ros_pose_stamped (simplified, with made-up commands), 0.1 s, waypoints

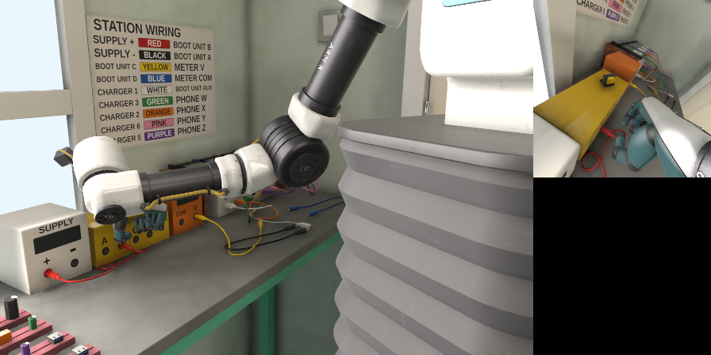R 301 -543 50, 6 -26 -96, -82 -56 10, 7, tips 18 31 106, 18 63 108, 6 43 72, -10 40 62, -21 40 58. Base. Camera 459 294 361, -46 -86 -23, -88 47 0
pose: {position: {x: 0.3010, y: -0.5433, z: 0.0504}, orientation: {x: 0.879, y: -0.457, z: 0.089, w: 0.104}}
gripper: {position: 0.0070}
thumb: {thumb_x: 0.0176, thumb_y: 0.0314, thumb_z: 0.1063}
index: {index_x: 0.0181, index_y: 0.0634, index_z: 0.1082}
middle: {middle_x: 0.0060, middle_y: 0.0435, middle_z: 0.0723}
ring: {ring_x: -0.0096, ring_y: 0.0402, ring_z: 0.0620}
little: {little_x: -0.0212, little_y: 0.0397, little_z: 0.0577}
base: {forward: 0.0000, left: 0.0000, turn_left: 0.000}

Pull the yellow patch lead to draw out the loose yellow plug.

pose: {position: {x: 0.2866, y: -0.5192, z: 0.0648}, orientation: {x: 0.933, y: -0.337, z: 0.093, w: 0.088}}
gripper: {position: 0.0067}
thumb: {thumb_x: 0.0176, thumb_y: 0.0316, thumb_z: 0.1063}
index: {index_x: 0.0181, index_y: 0.0632, index_z: 0.1081}
middle: {middle_x: 0.0061, middle_y: 0.0433, middle_z: 0.0745}
ring: {ring_x: -0.0096, ring_y: 0.0402, ring_z: 0.0636}
little: {little_x: -0.0209, little_y: 0.0398, little_z: 0.0583}
base: {forward: 0.0000, left: 0.0001, turn_left: 0.000}
